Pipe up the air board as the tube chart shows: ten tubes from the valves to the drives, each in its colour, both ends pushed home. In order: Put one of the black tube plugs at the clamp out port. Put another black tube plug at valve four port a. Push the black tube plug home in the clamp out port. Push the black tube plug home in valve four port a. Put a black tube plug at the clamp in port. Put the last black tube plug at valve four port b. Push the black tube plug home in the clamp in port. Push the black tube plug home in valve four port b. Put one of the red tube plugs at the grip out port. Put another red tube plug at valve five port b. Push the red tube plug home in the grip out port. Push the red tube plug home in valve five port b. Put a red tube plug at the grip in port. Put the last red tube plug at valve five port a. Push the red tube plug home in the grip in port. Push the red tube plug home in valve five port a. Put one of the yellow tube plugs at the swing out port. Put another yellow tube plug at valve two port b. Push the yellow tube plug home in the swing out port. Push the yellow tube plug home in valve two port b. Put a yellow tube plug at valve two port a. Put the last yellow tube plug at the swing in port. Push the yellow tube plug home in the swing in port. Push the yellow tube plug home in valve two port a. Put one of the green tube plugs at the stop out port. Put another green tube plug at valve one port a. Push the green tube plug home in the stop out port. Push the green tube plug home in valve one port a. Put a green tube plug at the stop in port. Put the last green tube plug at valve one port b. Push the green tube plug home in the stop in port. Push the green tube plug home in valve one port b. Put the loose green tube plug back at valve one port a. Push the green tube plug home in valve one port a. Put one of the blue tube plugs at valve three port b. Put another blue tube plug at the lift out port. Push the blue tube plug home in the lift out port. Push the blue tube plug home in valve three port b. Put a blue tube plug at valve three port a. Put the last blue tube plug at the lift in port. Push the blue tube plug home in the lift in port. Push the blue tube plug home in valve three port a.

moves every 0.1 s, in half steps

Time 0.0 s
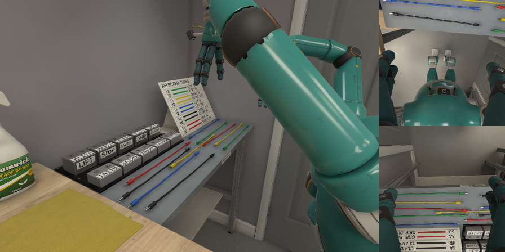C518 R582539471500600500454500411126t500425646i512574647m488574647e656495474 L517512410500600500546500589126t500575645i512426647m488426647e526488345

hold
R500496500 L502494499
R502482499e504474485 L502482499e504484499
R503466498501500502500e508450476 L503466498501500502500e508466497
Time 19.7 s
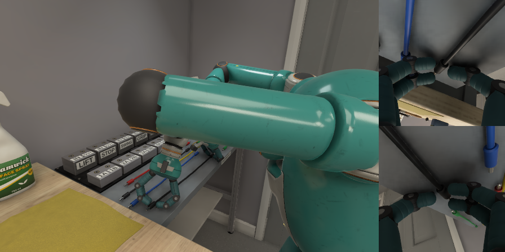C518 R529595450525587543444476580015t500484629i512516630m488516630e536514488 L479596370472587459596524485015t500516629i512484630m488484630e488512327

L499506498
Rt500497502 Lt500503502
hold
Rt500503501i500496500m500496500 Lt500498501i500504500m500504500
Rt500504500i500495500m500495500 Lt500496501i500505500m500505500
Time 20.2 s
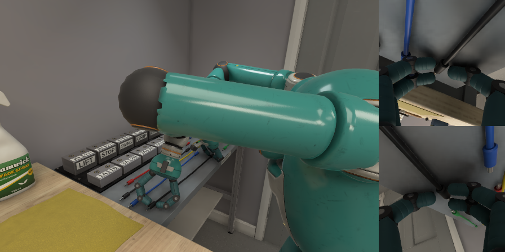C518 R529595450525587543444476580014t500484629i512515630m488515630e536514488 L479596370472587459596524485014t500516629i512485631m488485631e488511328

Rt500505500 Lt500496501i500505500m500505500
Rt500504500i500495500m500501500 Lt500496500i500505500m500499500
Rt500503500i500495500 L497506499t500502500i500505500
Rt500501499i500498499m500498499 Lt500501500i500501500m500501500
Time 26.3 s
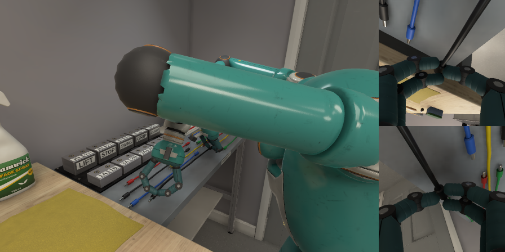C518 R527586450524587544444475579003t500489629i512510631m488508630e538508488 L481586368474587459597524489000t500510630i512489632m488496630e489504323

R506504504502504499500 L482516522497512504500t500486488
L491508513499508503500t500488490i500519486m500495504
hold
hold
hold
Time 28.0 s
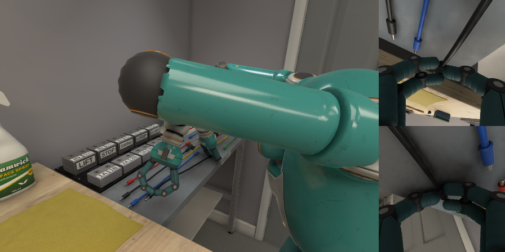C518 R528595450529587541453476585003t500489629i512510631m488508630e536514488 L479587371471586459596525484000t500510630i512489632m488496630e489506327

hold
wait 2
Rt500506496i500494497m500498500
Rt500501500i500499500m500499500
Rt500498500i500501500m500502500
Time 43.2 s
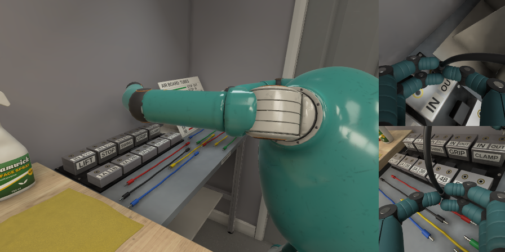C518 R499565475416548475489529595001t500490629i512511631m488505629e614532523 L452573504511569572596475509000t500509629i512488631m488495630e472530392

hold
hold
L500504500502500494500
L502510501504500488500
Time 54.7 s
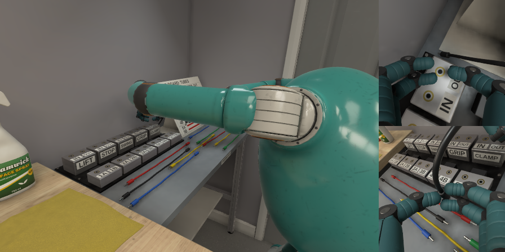C518 R499565475416548475489529595001t500490629i512511631m488505629e614532523 L452577505504577564599508485015t500517629i512483631m488486630e474526397

L499500504516544526500m500498501
L500502503515534520500
L500502503512524514500t500495500i500504500m500504500
L502502501507514507500i500505500m500505500
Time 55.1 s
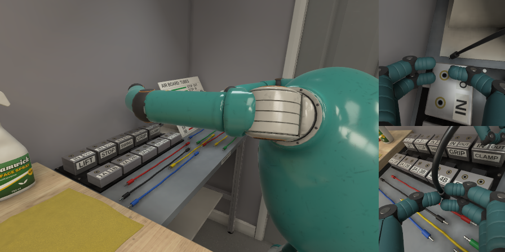C518 R499565475416548475489529595001t500490629i512511631m488505629e614533523 L452576505510571570589525462014t500516629i512485631m488485631e474531395

Lt500495500i500505500m500505500
Lt500496500i500505500m500505500
Lt500497500i500505500m500505500
Lt500497500i500505500m500505500
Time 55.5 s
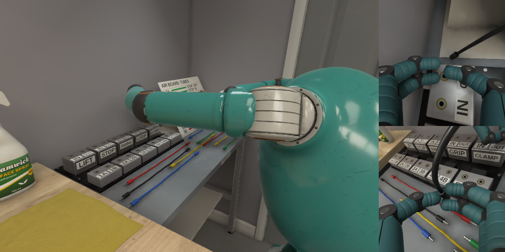C518 R499565475416548475489529595001t500490629i512511631m488505629e614533523 L453577505511570571588527460002t500510630i512491631m488491631e474531395

Lt500496500i500505500m500505500
Lt500496500
Lt500499499i500502499m500501499
Lt500493495i500506496m500506496
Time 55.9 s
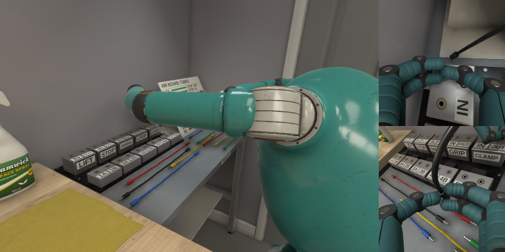C518 R499565475416548475489529595001t500490629i512511631m488505629e614533523 L453577505511570571588527460000t500507630i512495631m488495631e474531395

Lt500487490i500511493m500511493
Lt500483487i500514490m500515490
Lt500489492i500510494m500510494
Lt500496497i500504498m500504498
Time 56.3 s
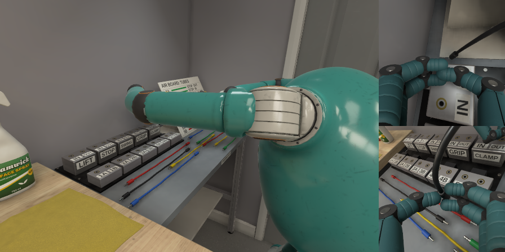C518 R499565475416548475489529595001t500490629i512511631m488505629e614533523 L453577505511570571588526460000t500502626i512499628m488499628e474531395

Lt500499500i500501500m500501500
L500504500t500502501i500499501m500498501
L500510500t500503501i500497501m500497501
L500514500t500503501i500498501
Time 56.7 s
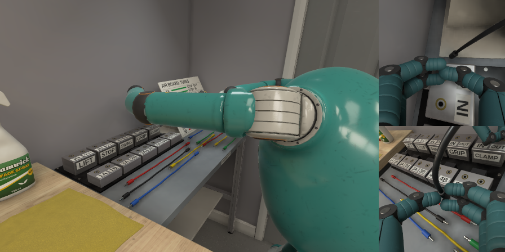C518 R499565475416548475489529595001t500490629i512511631m488505629e614533523 L453578505511570570588526460000t500505628i512497630m488497629e474532395

L500514500
L500514500
L500516500t500500501
L500516500
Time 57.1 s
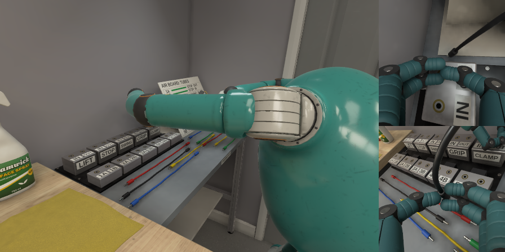C518 R499565475416548475489529595001t500490629i512511631m488505629e614533523 L453581506511570571588527461000t500506628i512496630m488496629e474534395

L500516500t500499500m500501500
L498520499i500501500
L500522497
L500522497
L500522497t500499500
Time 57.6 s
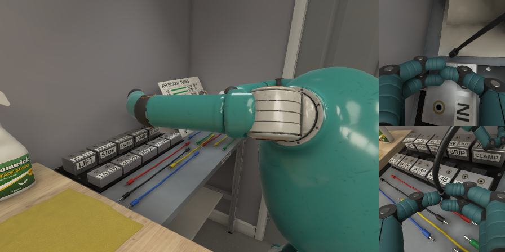C518 R499565475416548475489529595001t500490629i512511631m488505629e614533523 L453581506510569571588527461000t500506628i512496630m488496628e474534395

hold
Li500501499m500502502
hold
hold
Li500501500
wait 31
L500512500t500501500m500501502
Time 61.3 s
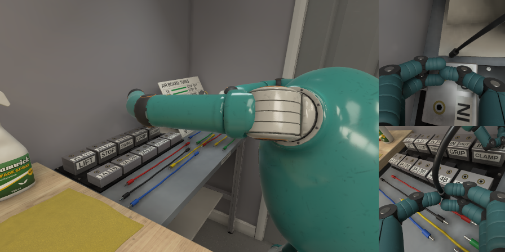C518 R499565475416548475489529595001t500490629i512511631m488505629e614533523 L453581506510570571588527461000t500506628i512497630m488496628e474534396

L500504503t500504501i500496500m500496503
L500502503t500509501i500490500m500490503
Lt500510502i500488500m500487503
Lt500508500m500488502
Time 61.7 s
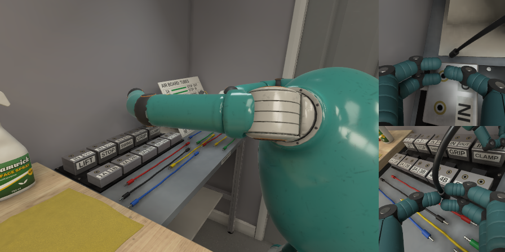C518 R499565475416548475489529595001t500490629i512511631m488505629e614533523 L453581506510570570588527460006t500513629i512489630m488490630e475534396

L501500498t500504500m500492501
L500494497m500497500
L501488496m500500499
L502486497m500501500
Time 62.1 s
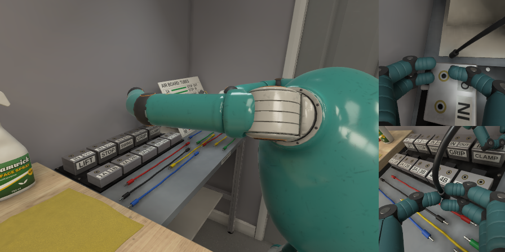C518 R499565475416548475489529595001t500490629i512511631m488505629e614532523 L453579506511570571588527460016t500517629i512484630m488483631e474533395

L500490497m500501500
hold
hold
hold
hold
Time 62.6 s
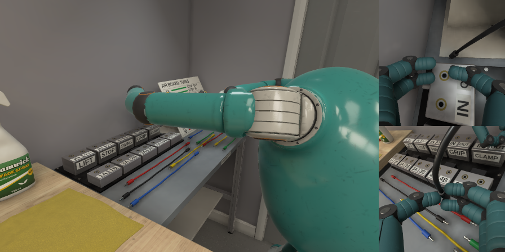C518 R499565475416548475489529595001t500490629i512511631m488505629e614533523 L453578506511570571588527460016t500517629i512484630m488484631e474532395

hold
hold
hold
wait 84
L500494500
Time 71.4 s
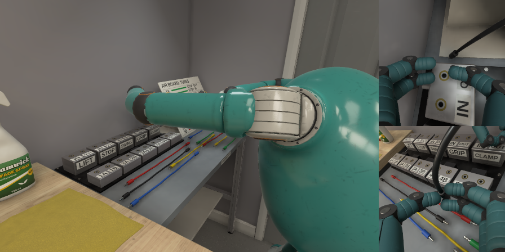C518 R499565475416548475489529595001t500490629i512511631m488505629e614533523 L453578506511570570588526460016t500517629i512484630m488484631e474532395

L500486497
R500498500 L499474492
R498494499 L499466484
R498484496 L497456473
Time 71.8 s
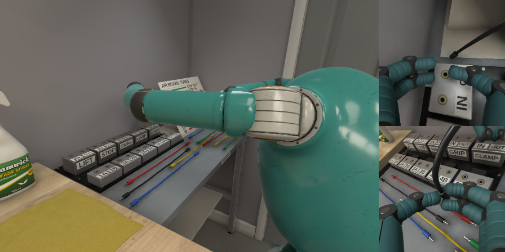C518 R499565475416548475489529595001t500490629i512511631m488505629e614532523 L453573504510570571588527461016t500517629i512484630m488484631e472529393

R497472493 L495452462
R496458492 L494452449497498500500
R494446488 L498456437492498501500
R493440485 L501460422487496505500
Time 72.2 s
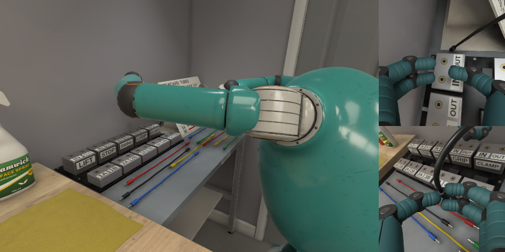C518 R498556473416548475489529595001t500490629i512511631m488505629e612528523 L452563493509572569588526461016t500517629i512484630m488484631e467523381

R495438487e487458498 L504466407481496506500e483444424
R495436487t500511492e491456499 L509474394475494507500
R498432486e490458498 L511478383471492509500
R502432484e491460496 L514480380469490510500
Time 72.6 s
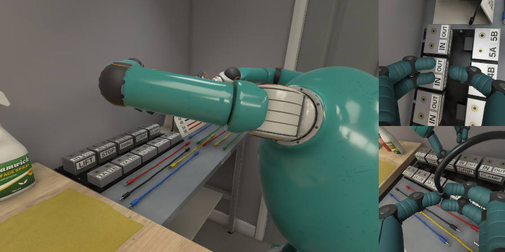C518 R497542470416548475488529595001t500490629i512511631m488505629e610519522 L453557471501583556589526461016t500517629i512484630m488484631e465511364

R504430483e493460495 L513482377467490509500
R503426485e495456494 L514476380467490509500
R503432485 L513484377466490510500
R504432483501500498500 L512482379466490510500
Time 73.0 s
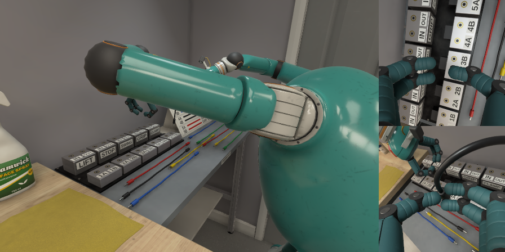C518 R498527467416548475488530595001t500490629i512511631m488505629e608510521 L456553444491593535590523463016t500517629i512484630m488484631e467501349

R507438483505498496500 L512484379466490510500
R507448483511496491500 L508492381467492509500
R508460481516494484500 L501502381467492509500
R512472476521490478500 L495512382466490510500
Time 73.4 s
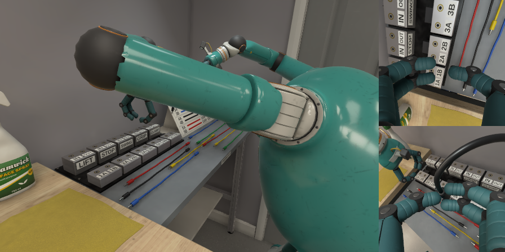C518 R500515463420555476487524596001t500490629i512511631m488505629e605501518 L458551417482598512591521464016t500517629i512484630m488484631e470498336

R514482476524488473500 L490522383468490511500
R516488477528488471500 L484530384469490510500
R516488477528486471500 L483534385469490510500
R514488476528486471500t500512491i500480483m500505504 L487534398470490508500
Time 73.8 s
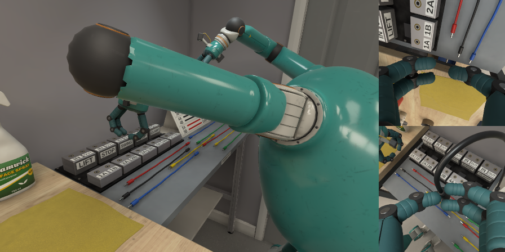C518 R504512457436574481480508598001t500490629i512511631m488505629e597491512 L455557391474596488592521466016t500517629i512484630m488484631e474498324

R514488476528488471500i500480484 L488528416475492507500
R514490476529488469500i500481484 L491518440482494505500
R516490474529488469500 L494512459488496504500
R514488473528486471500 L497506480
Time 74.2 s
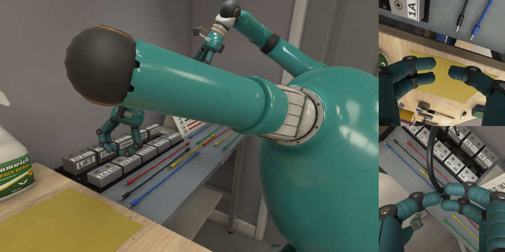C518 R508510452456589493471493595001t500490629i512511631m488505629e587481502 L453561377471592474593520467016t500517629i512484630m488484631e477499318

R516490474528486471500
R516490474528488471500
R514490473528488471500
R514490473528488471500e468462431 L500500500
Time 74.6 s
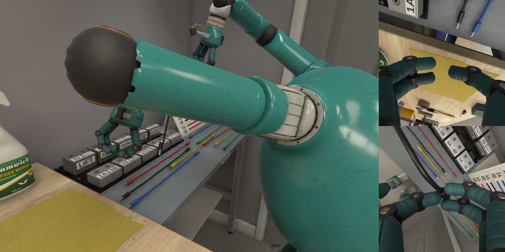C518 R512508447476597508458482589001t500490629i512511631m488506629e577474489 L453561376471592473593520467016t500517629i512484630m488484631e477500318

R514492476528488471500i500480484m500504504e479456426
R513492478526488474500i500481484m500505504e481466433
R512492479521490478500e485472441
R509494487513494485500e492476455
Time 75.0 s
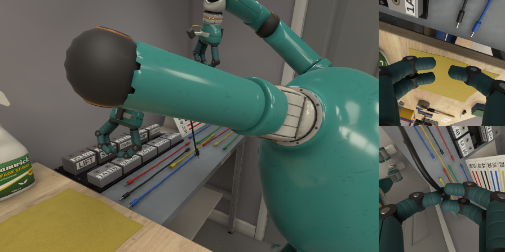C518 R515507442494597525446476581001t500490629i512511631m488506629e573466475 L453561376471592473592520467016t500517629i512484630m488484631e477500318

R506498492510496490500e498486472
Re499494484
hold
R500498500
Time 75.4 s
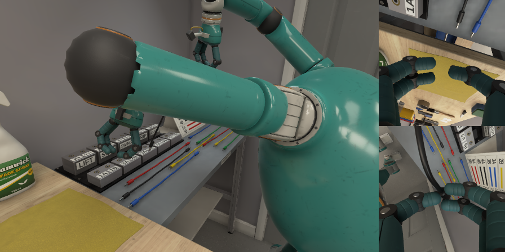C518 R516506441498596529443475579001t500490629i512511631m488506629e573464471 L453562376471592473593520467016t500517629i512484630m488484631e477500318

hold
hold
hold
hold
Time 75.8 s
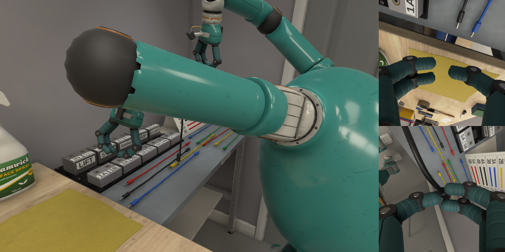C518 R516506441498596529443475579001t500490629i512511631m488506629e573464471 L453561376471592473592520467016t500517629i512484630m488484631e477500318

hold
hold
hold
hold
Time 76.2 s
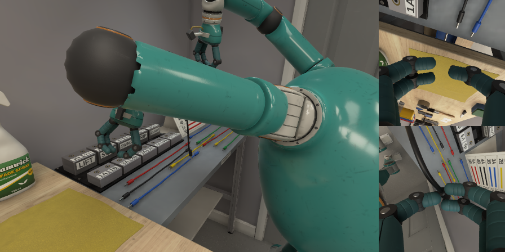C518 R516506441498596529443475579001t500490629i512511631m488506629e573464471 L453561376471592473593520467016t500517629i512484630m488484631e477500318

hold
hold
hold
hold
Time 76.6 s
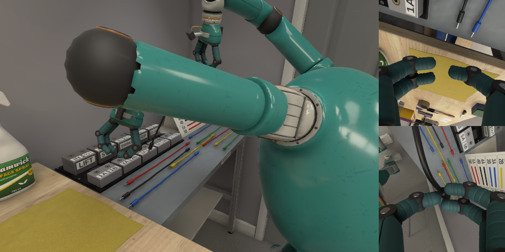C518 R516506441498596529443475579001t500490629i512511631m488506629e573464471 L453561376471592473593520467016t500517629i512484630m488484631e477500318

hold
hold
hold
hold
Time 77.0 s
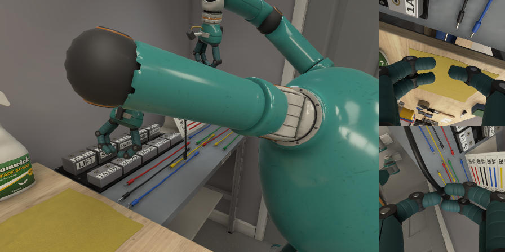C518 R516506441498596529443475579001t500490629i512511631m488506629e573464471 L453561376471592473593520467016t500517629i512484630m488484631e477500318

hold
hold
hold
hold
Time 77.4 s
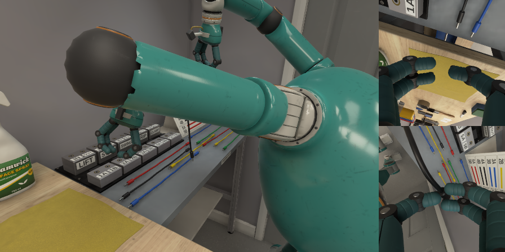C518 R516506441498596529443475579001t500490629i512511631m488506629e573464471 L453561376471592473593520467016t500517629i512484630m488484631e477500318

hold
hold
hold
hold
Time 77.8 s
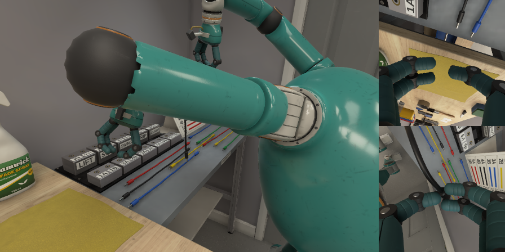C518 R516506441498596529443475579001t500490629i512511631m488506629e573464471 L453561376471592473593520467016t500517629i512484630m488484631e477500318

hold
hold
hold
hold
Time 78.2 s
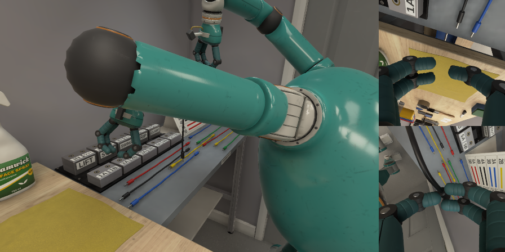C518 R516506441498596529443475579001t500490629i512511631m488506629e573464471 L453561376471592473593520467016t500517629i512484630m488484631e477500318

hold
hold
hold
hold
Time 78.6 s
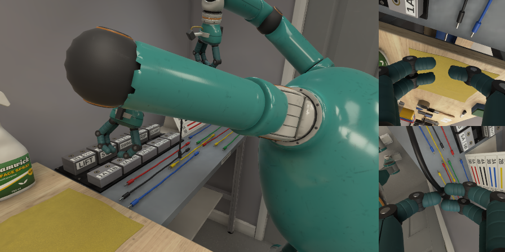C518 R516506441498596529443475579001t500490629i512511631m488506629e573464471 L453561376471592473593520467016t500517629i512484630m488484631e477500318

hold
hold
hold
hold
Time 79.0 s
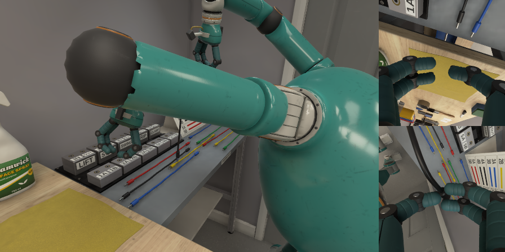C518 R516506441498596529443475579001t500490629i512511631m488506629e573464471 L453561376471592473593520467016t500517629i512484630m488484631e477500318

hold
hold
hold
hold
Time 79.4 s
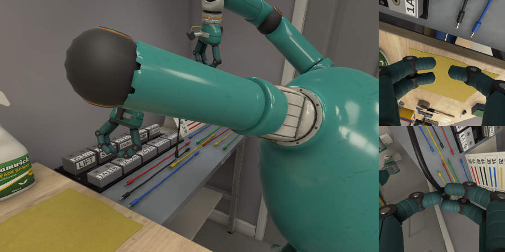C518 R516506441498596529443475579001t500490629i512511631m488506629e573464471 L453561376471592473593520467016t500517629i512484630m488484631e477500318

hold
hold
hold
hold
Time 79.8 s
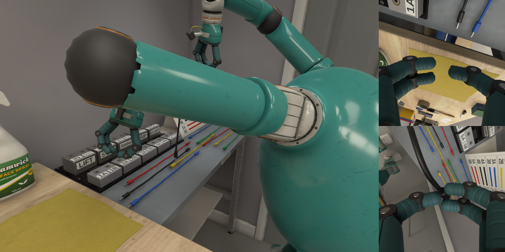C518 R516506441498596529443475579001t500490629i512511631m488506629e573464471 L453561376471592473593520467016t500517629i512484630m488484631e477500318

hold
hold
hold
hold
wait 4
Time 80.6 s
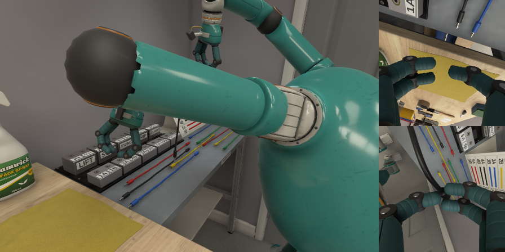C518 R516506441498596529443475579001t500490629i512511631m488506629e573464471 L453561376471592473593520467016t500517629i512484630m488484631e477500318

hold
hold
hold
hold
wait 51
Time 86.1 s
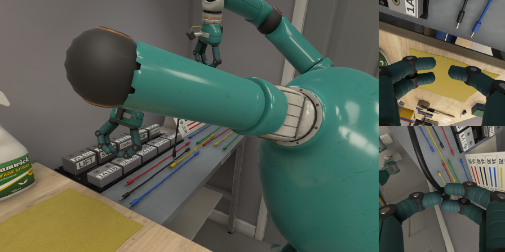C518 R516506441498596529443475579001t500490629i512511631m488506629e573464471 L453561376471592473593520467016t500517629i512484630m488484631e477500318

E508500
E531500
E560500
E581500
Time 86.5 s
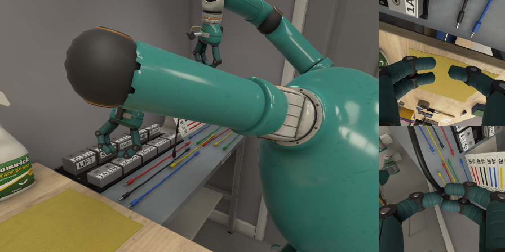C518 R516506441498596529443475579001t500490629i512511631m488506629e573464471 L453561376471592473593520467016t500517629i512484630m488484631e477500318

E580500
Rt500511492m500504504 E558500
hold
hold
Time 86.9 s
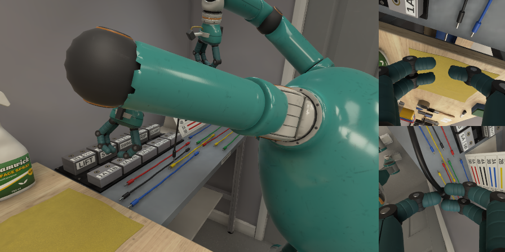C518 R516506441498596529443475579001t500490629i512511631m488506629e573464471 L453561376471592473593520467016t500517629i512484630m488484631e477500318

hold
hold
hold
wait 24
R502500499500498500500
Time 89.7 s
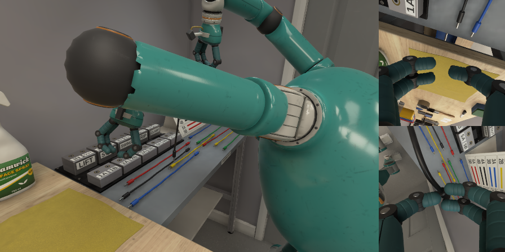C518 R516506441498596529443475579001t500490629i512511631m488506629e573464471 L453561376471592473593520467016t500517629i512484630m488484631e477500318

R503502498500496500500
R505506497500494500500
R506508499500494500500
R508508497500492500500
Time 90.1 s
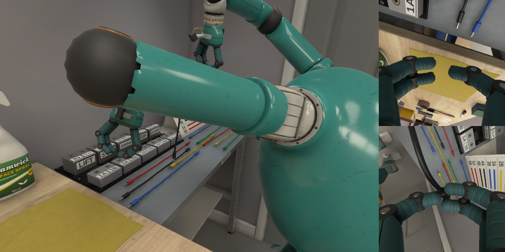C518 R517508441496596529440475576001t500490629i512511631m488506629e573464472 L453561376471592473593520467016t500517629i512484630m488484631e477500318

R508508495500490500500
R510510494500488500500
R510512494499488498500
R511510495497488499500
